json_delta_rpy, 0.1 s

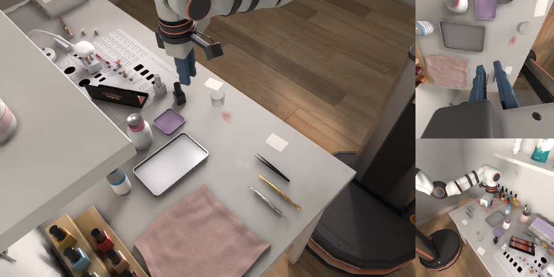R 474 -383 985, 0 1 -100, -92 -40 0, 18. Camera 772 58 1477, -36 -47 -81, -73 68 -7

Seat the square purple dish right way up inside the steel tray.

{"arm": {"position": {"x": -4.9, "y": -22.8, "z": 3.8}, "rotation": {"roll": -0.1, "pitch": 0.1, "yaw": -4.7}}}
